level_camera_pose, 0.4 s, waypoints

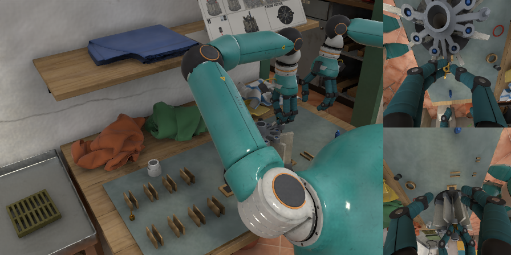R 356 560 1012, -22 97 -13, 51 0 -86, 53, tips 0 -36 145, 12 35 146, -12 35 146. L 233 556 915, -1 100 0, -34 0 94, 5, tips 0 13 145, 12 -7 146, -12 -11 147. Base. Camera 753, -3 53 85, 100 6 0
R589640503478597487551500414053t500500500i500500500m500500500 L558639479499600500466500594005t500500500i500500500m500500500 B500500500

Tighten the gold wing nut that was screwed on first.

R589640503478597487551500414054i500501500m500501500 L558639479500600500419500559000t500493497i500504499m500511496
